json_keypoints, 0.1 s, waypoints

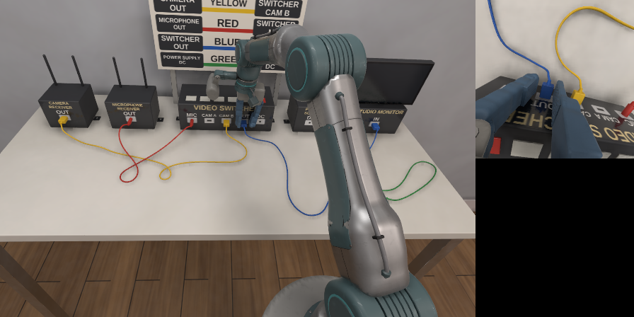R 578 398 56, 0 6 -100, -35 93 5, 30. Base. Camera -204 184 637, 71 19 -68, 31 -95 5
{"arm": {"points": [578.6, 390.6, 175.3, 587.1, 374.4, 54.2, 569.7, 420.7, 56.9]}, "base": [0.0, 0.0, 0.000]}

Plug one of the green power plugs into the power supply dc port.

{"arm": {"points": [570.0, 387.8, 195.3, 576.9, 370.8, 74.2, 559.8, 417.2, 76.8]}, "base": [0.4, -0.9, 0.000]}
